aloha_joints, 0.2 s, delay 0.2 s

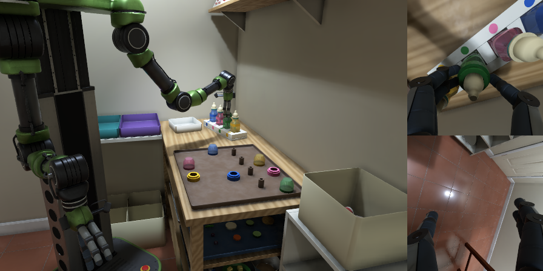R joints 14 -11 117 0 -103 0, 471 -320 829, 66 -17 -73, 71 -18 68, 126, tips 0 -75 146, 12 74 147, -12 74 147. L joints 73 33 78 -23 -78 -145, 229 832 926, 1 0 -100, -33 94 0, 46, tips 0 31 145, 12 -32 147, -12 -32 146. Torso joints 618. Base. Camera 994 -642 1350, -51 80 -32, 84 54 0
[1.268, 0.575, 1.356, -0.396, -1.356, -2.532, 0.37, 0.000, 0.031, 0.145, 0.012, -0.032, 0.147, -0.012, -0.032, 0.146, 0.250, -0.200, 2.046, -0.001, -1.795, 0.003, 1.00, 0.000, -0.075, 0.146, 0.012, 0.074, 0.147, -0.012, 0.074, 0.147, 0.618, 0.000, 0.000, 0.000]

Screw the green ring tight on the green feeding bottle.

[1.302, 0.549, 1.400, -0.199, -1.280, -2.836, 0.25, 0.000, 0.022, 0.143, 0.012, -0.024, 0.145, -0.012, -0.024, 0.145, 0.250, -0.201, 2.047, -0.002, -1.795, 0.003, 1.00, 0.000, -0.075, 0.146, 0.012, 0.074, 0.147, -0.012, 0.074, 0.147, 0.618, 0.000, 0.000, 0.000]
